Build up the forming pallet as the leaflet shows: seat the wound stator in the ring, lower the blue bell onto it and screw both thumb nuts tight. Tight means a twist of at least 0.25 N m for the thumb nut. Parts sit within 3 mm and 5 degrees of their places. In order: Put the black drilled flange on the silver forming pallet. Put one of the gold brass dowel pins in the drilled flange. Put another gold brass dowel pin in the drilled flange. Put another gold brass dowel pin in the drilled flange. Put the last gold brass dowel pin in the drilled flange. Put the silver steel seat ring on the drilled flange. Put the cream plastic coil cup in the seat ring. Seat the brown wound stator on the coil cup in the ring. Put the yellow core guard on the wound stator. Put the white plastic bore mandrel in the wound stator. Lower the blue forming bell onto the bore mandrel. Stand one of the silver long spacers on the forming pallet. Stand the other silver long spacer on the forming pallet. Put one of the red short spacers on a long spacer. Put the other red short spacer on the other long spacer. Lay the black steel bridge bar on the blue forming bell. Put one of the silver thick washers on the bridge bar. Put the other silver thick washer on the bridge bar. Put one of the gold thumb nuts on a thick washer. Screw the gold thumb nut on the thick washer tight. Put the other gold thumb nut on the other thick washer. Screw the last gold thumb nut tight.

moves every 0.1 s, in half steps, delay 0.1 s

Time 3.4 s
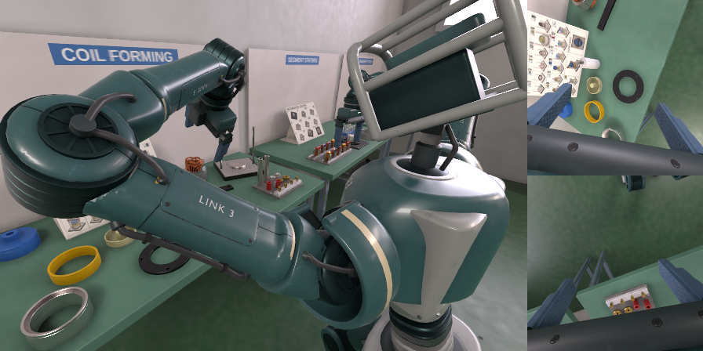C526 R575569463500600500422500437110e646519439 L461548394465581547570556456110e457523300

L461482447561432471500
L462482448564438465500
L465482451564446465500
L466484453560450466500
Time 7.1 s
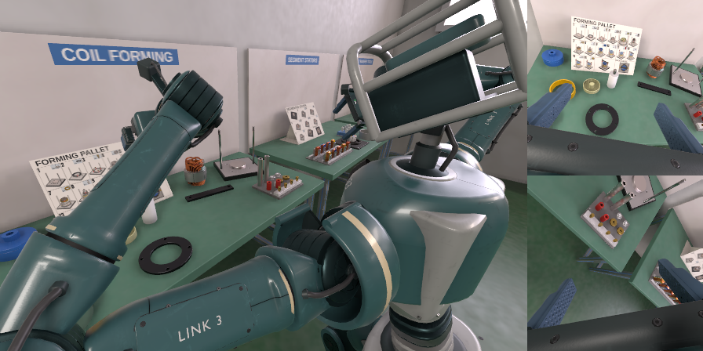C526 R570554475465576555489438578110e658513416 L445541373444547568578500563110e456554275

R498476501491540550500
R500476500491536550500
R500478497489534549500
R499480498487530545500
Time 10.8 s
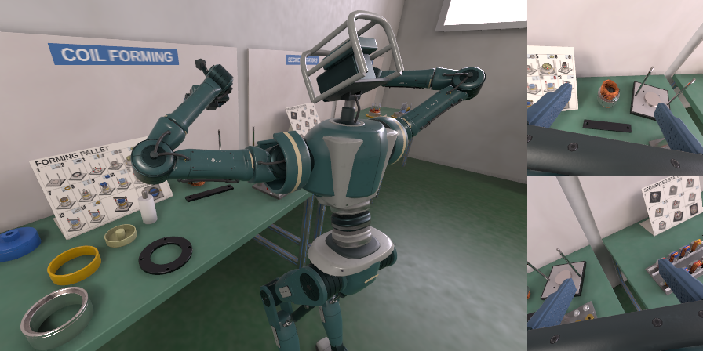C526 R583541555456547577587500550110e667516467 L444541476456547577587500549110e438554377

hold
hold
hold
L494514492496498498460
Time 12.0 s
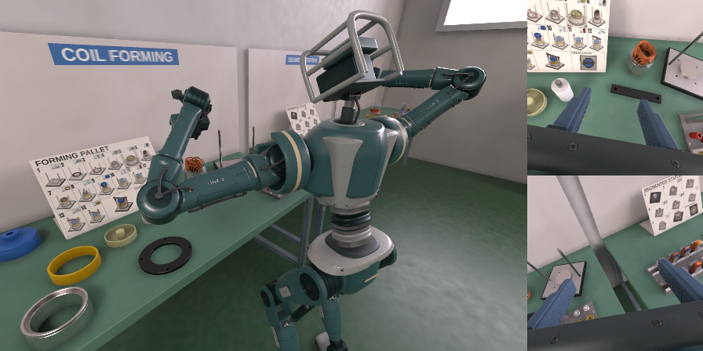C526 R583541554456547577587500550110e667516467 L429569456460572557582499558062e443573367

L464602424474488480500
L469602420474488480500e542548465
L476600420474490480500e543544467
L484592424477490480500e541536471
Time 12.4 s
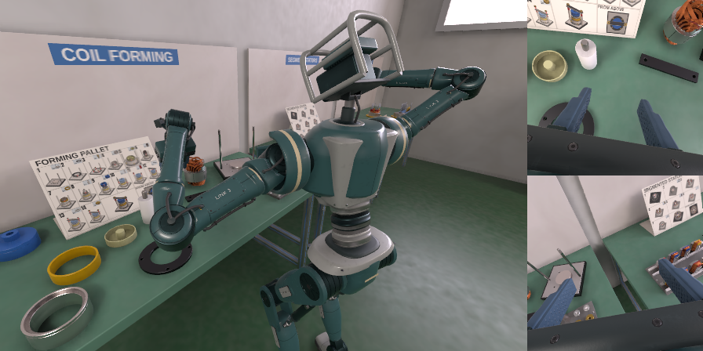C526 R583541554456547577587500550110e667516467 L422591440469586539577499564062e451584358

L489582430479492483500e540516469
L493564445483492485500e531498471
L496550455486494488500
L497552454486494488500
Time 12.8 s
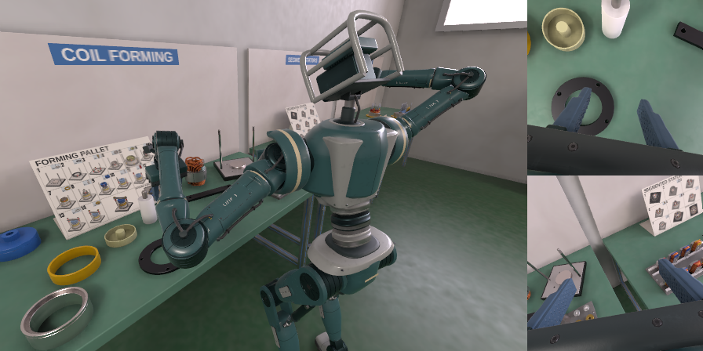C526 R583541554456547577587500550110e667516467 L420607426478594526573499569062e460589352

L497566444485494487500
L497584437483492485500e534510479
L496598432482492483500e532512483
L498598441483494485500e528506484
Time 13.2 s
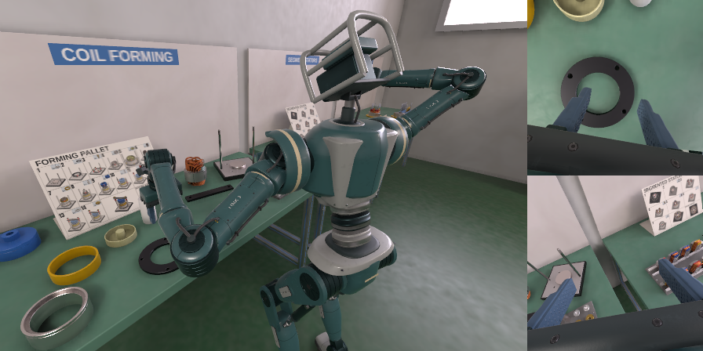C526 R583541554456547577587500550110e667516467 L420622414487598514569499572062e466590347

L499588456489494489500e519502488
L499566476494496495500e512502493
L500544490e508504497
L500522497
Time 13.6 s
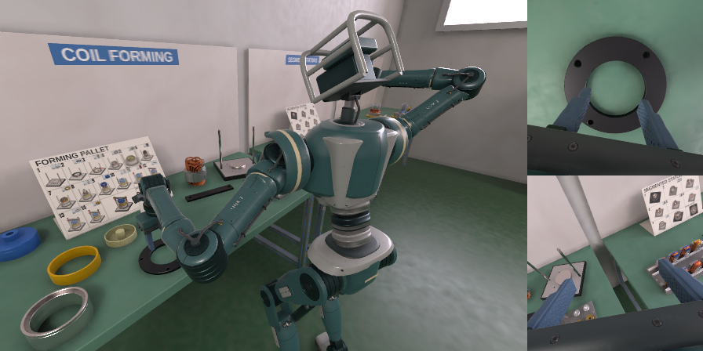C526 R583541554456547577587500550110e667516467 L419639406494600506567500574062e470591345

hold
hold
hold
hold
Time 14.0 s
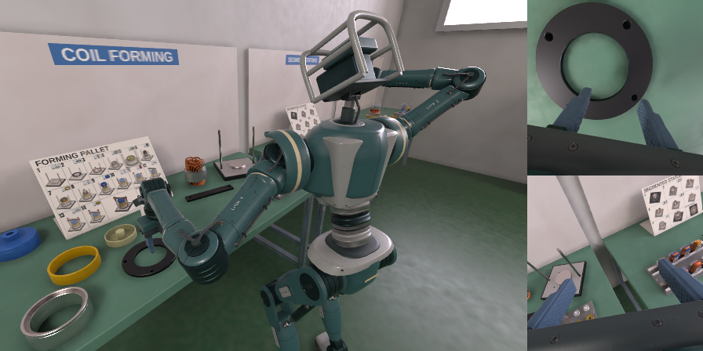C526 R583541554456547577587500549110e667516467 L419641406493600506567500574062e471591345

hold
hold
L486496498499494498500
L468494494499488498500
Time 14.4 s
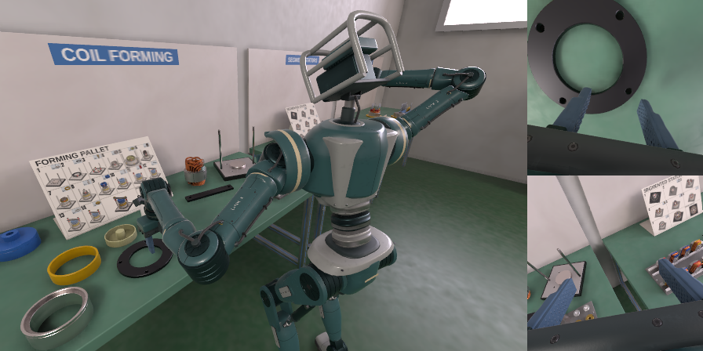C526 R583541554456547577587500549110e667516467 L419640406493600506567500575062e471591345

L447492490500480500500
L437494488500474500500e471496518
L447500490500478500500e475498517
L465508494500486500500e484500512
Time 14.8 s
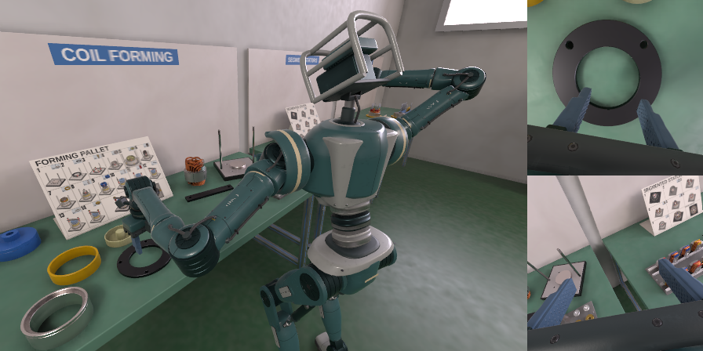C526 R583541554456547577587500550110e667516467 L408639404493600504554500584062e465589348

L483508498
hold
L499500498
hold
L502502499
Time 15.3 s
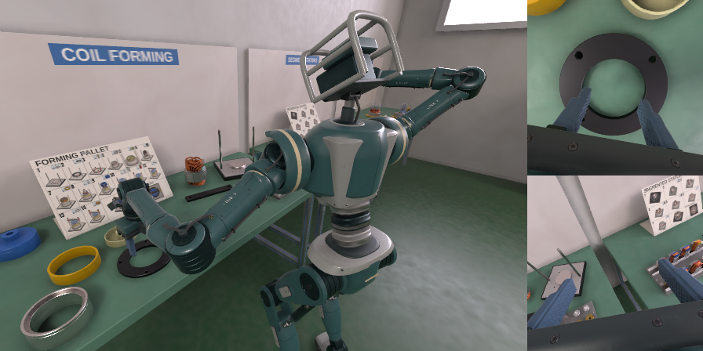C526 R583541554456547577587500549110e667516467 L405640403493600504551500586062e463589349

L502514499
L500526500
L499536498
L499538498498498501500
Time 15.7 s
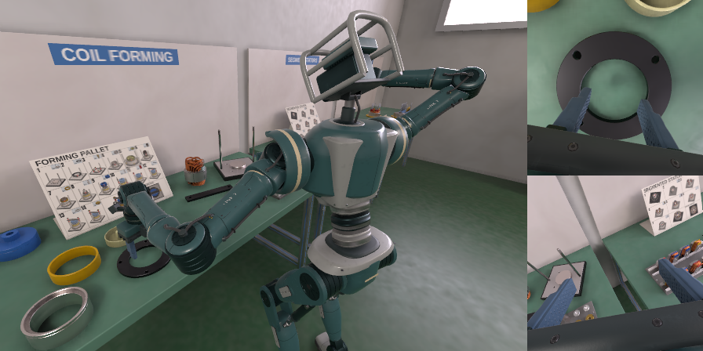C526 R583541554456547577587500549110e667516467 L405644403493600504551500586062e463589349

L500532500e503508500
L500522500501500502540
L500512500503500500540
L500504500500500500540
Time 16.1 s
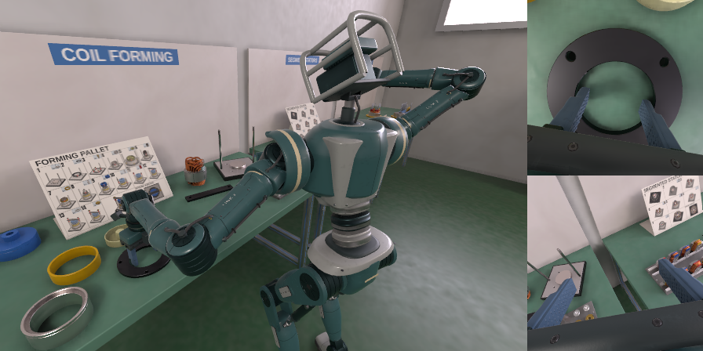C526 R583541554456547577587500549110e667516467 L405650403492600504550500586071e463590349

L500500500500500500535
hold
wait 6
L500486500
L500470500
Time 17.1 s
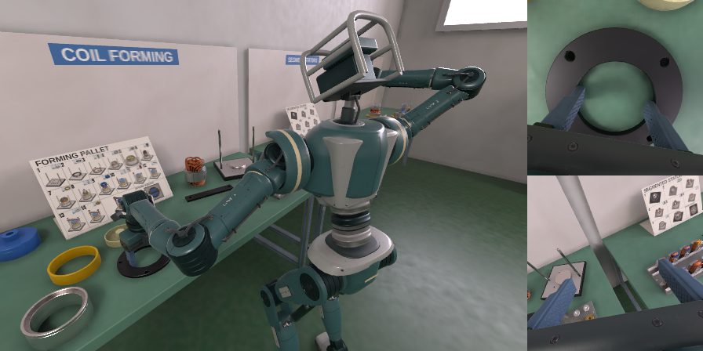C526 R583541554456547577587500549110e667516467 L405650403493600505550500586078e464590349

L498446504
L500428503e496492501
L500420503e495498504
L501420502e492492503
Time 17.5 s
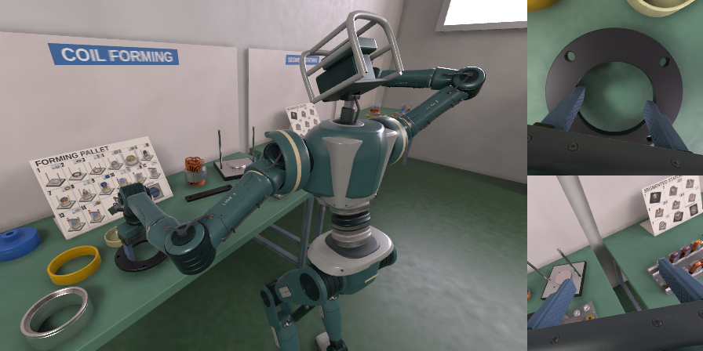C526 R583541554456547577587500549110e667516467 L405642403493600504550500586078e463589349

L501422502e491492505
L501422502e488478501
L500420503e486462498
L501420502e484456499
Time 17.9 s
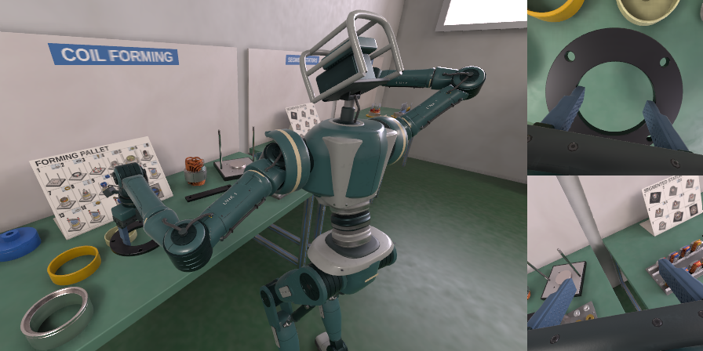C526 R583541554456547577587500549110e667516467 L405627403493600504550500587078e462587349

L501420502e486458501
L501424502e489454499
L500438500e492462499
L500454500e494470499
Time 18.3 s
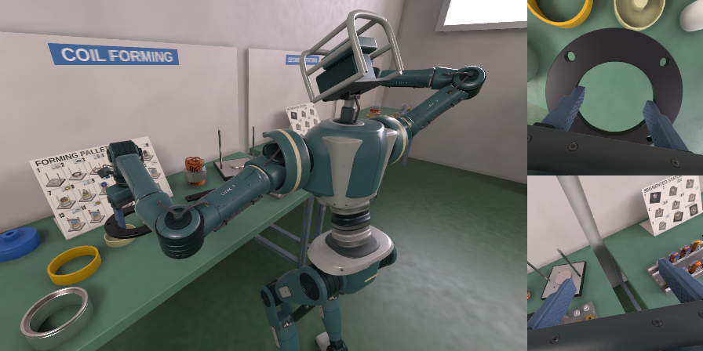C526 R583541554456547577587500549110e667516467 L405611403493600504550500586078e459577349

L500472500e497482500
Le498496501
hold
hold
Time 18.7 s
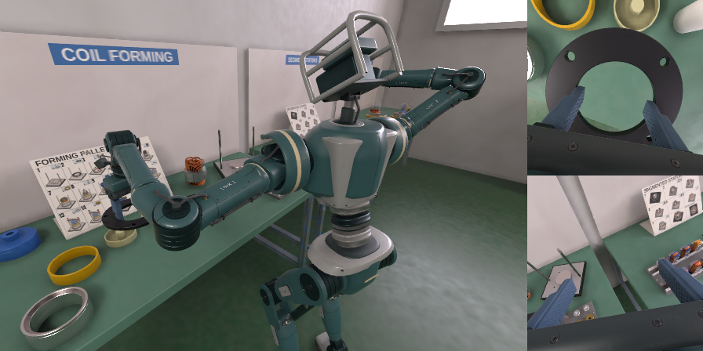C526 R583541554456547577587500549110e667516467 L405606403493600504550500587078e458573349

hold
hold
B503499491
B509498475
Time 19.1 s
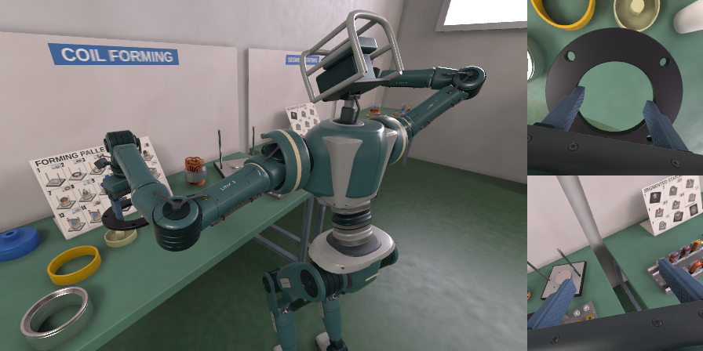C526 R583541554456547577587500549110e667516467 L405606403493600504550500587078e458574349

B516495457
B522493444
B525492437
B524493438
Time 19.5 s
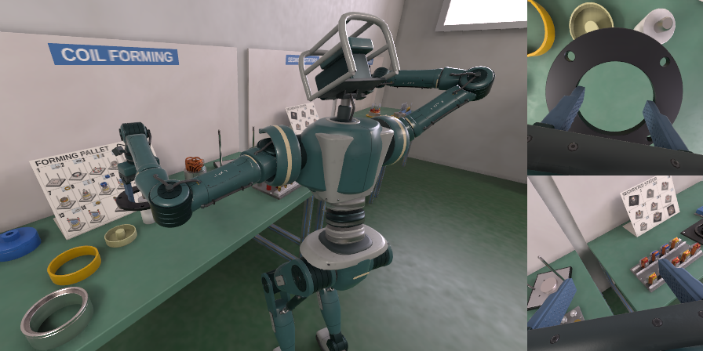C526 R598541558467547582593500537110e670516462 L402606432493600505561500579078e449574367

B521493445
B516495459
B509497476
hold
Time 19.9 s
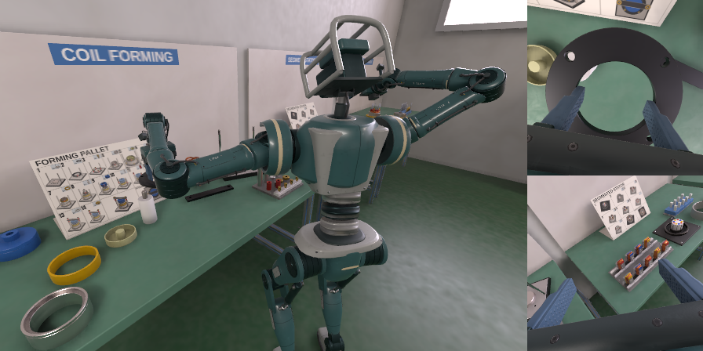C526 R616541561479547586597500524110e673516453 L403606465494600506572500569078e440574396

hold
hold
hold
hold
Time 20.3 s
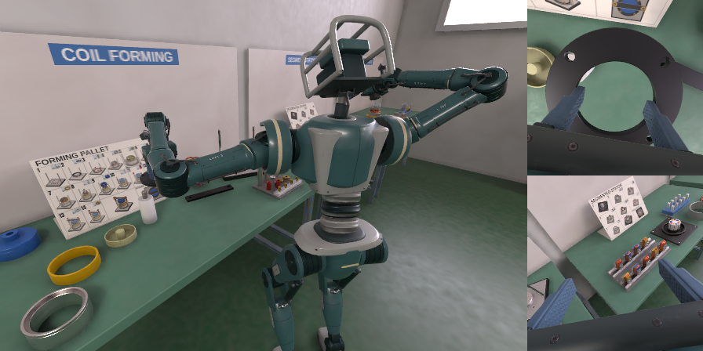C526 R616541560480547586597500523110e673516453 L403606465494600506572500569078e439574398

hold
hold
L502498499
hold
L505498504
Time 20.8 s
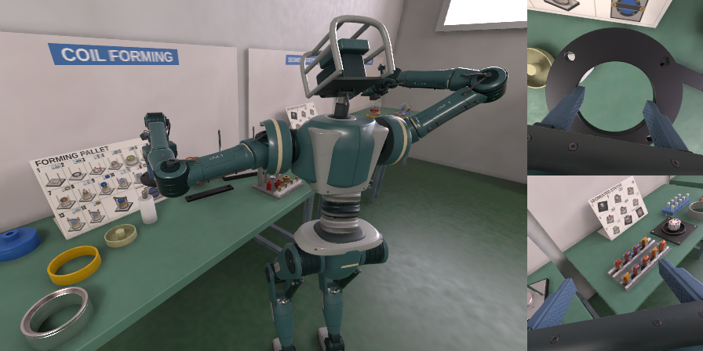C526 R616541560480547586597500523110e673516453 L403607465494600506572500569078e439574398

L517496515500502500500e497488502
L534502532500506500500e493482508
L556508550500508500500
L572512563500510500500
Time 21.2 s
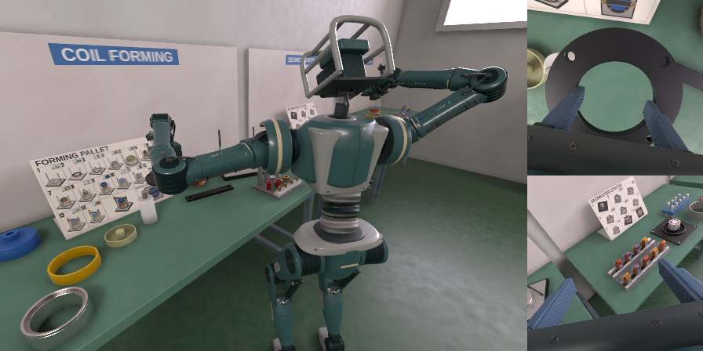C526 R616541560480547586597500523110e673516453 L408609469494600506574500567078e439572398

L579514570500512500500
L580516574500514500500
L581518576500514500500
L580518577500514500500
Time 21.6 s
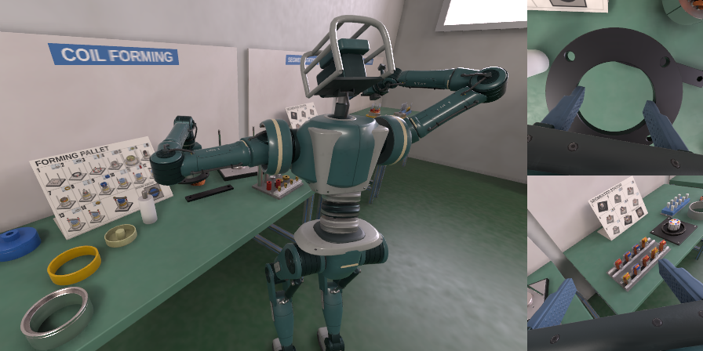C526 R616541560480547586597500523110e673516453 L424614485495600506580501560078e434569405

L578516578500512500500
L574516582502512499500
L570516587503514500500
L564516589501514502500
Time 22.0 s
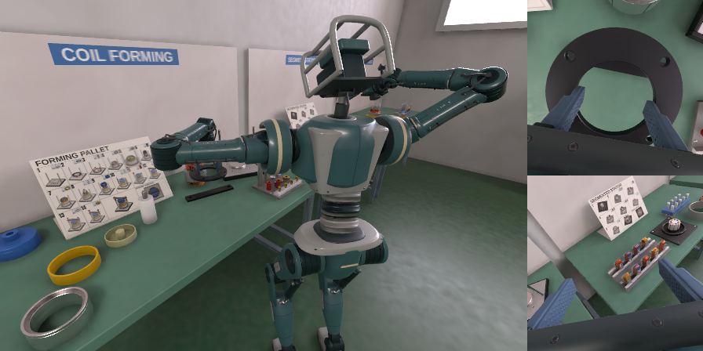C526 R616541560480547586597500523110e673516453 L440619502496600507585500553078e428566422

L561516592500514500500
Re498500501 L556516596502512499500e498488612
L552516596502512499500
L545514601501514502500
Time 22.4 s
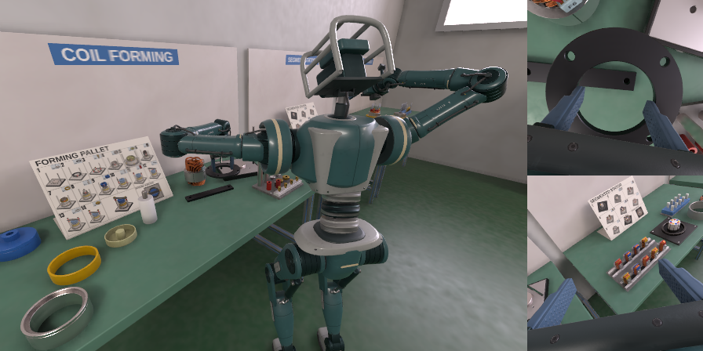C526 R616541560480547586597500523110e673516453 L453625521496600507590500544078e426565445

L543516601501514502500
L539514603503512500500
L537514603502512499500
L535512604503512500500
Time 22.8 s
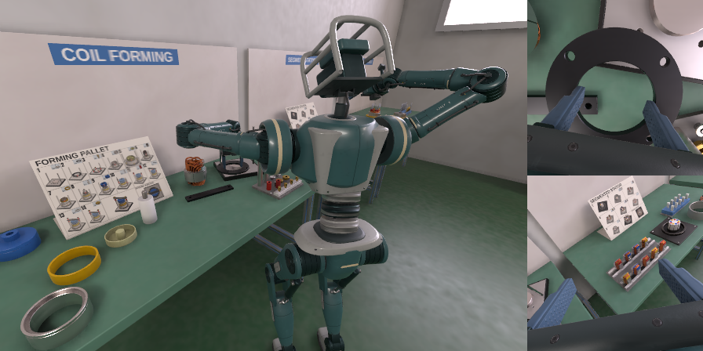C526 R616541560480547586597500523110e673516452 L462630542497600507593500536078e431565468

L534512600503512500500
L529508586503510500500
L519504564501508502500
L511498540
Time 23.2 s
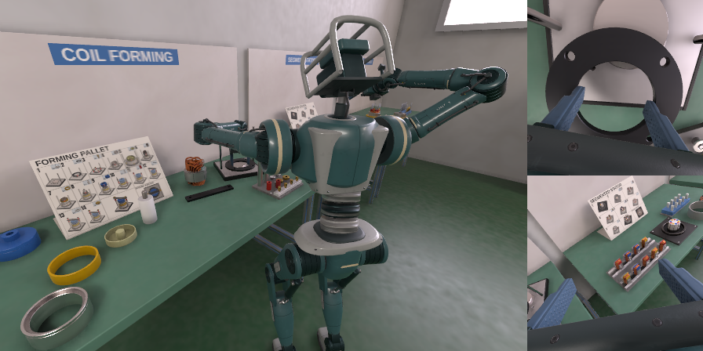C526 R616541560480547586597500523110e673516452 L469634562498600508596500528078e441568487

L503492518503502500500
hold
hold
hold
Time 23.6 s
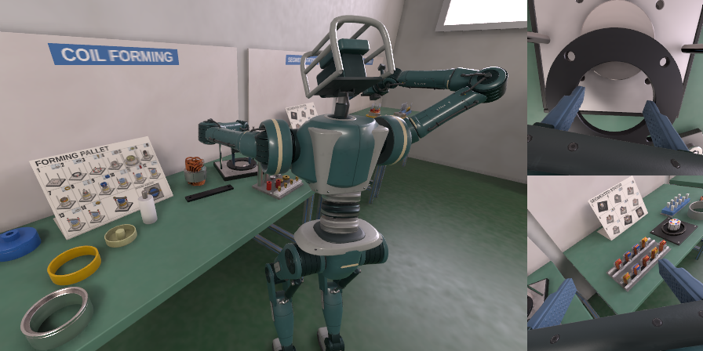C526 R616541560480547586597500523110e673516453 L470635565498600508596500526078e445569491

hold
hold
L494494512
L488498527
L482502542
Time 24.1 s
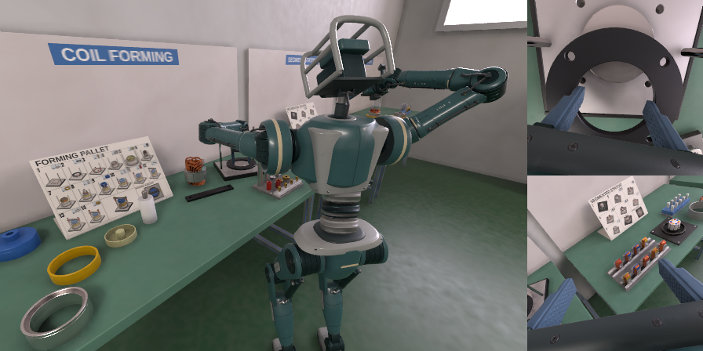C526 R616541560480547586597500523110e673516453 L469635567498600509596500526078e445569492

L479502549
L476502551
L479504549
L486506534501500502500
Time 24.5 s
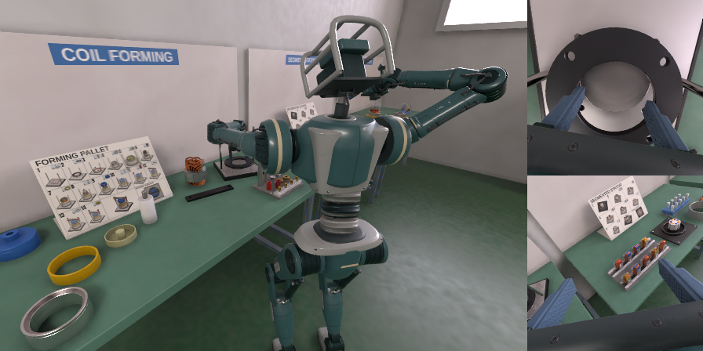C526 R616541560480547586597500523110e673516452 L464637577498600508596500526078e452571498

L492508519
L496508505
L498504501
L500498500
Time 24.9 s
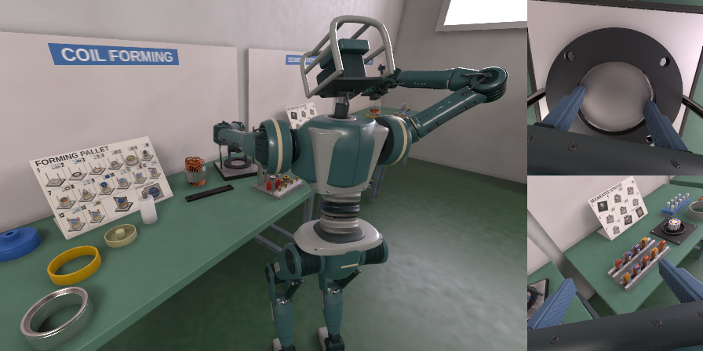C526 R616541560480547586597500523110e673516452 L463641581498600509596500526078e457573503

hold
hold
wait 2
L502494499502500499492
hold
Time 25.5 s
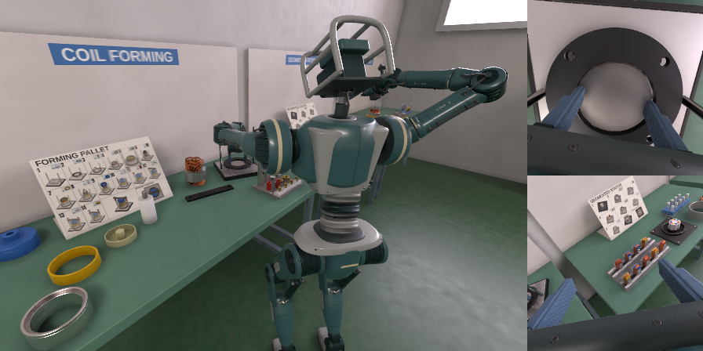C526 R616541560480547586597500523110e673516453 L463641581497600509596501526078e457573503

hold
hold
L499502498
L499486498
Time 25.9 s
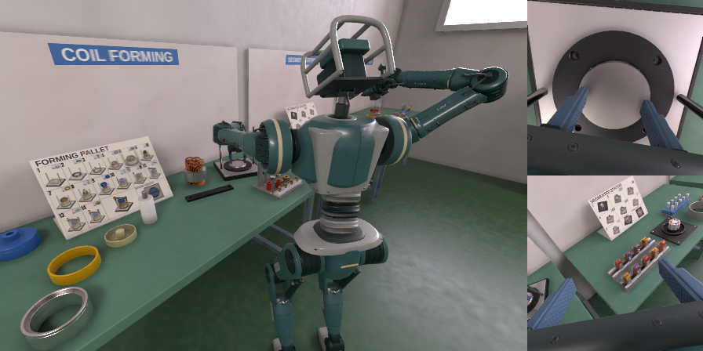C526 R617541560480547586597500523110e673516453 L463640581498600509596500526070e457573502

L500464500
L502434499
L503406498
L511384489501500502500e485436487
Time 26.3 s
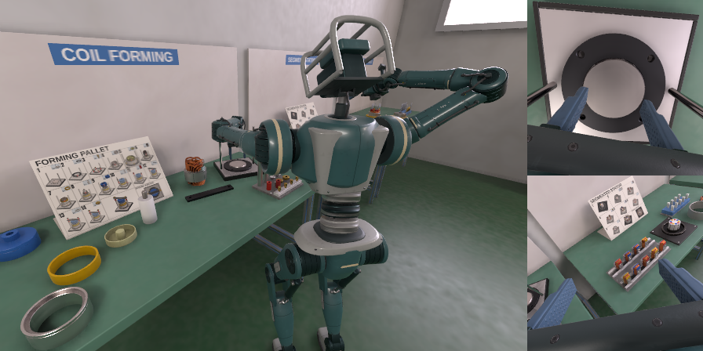C526 R617541560480547586597500523110e673516453 L463630581498600509596500526070e456570502

L524378476502498503500
L541388458505496504500
L559406442507494502463
L574432425510492503500
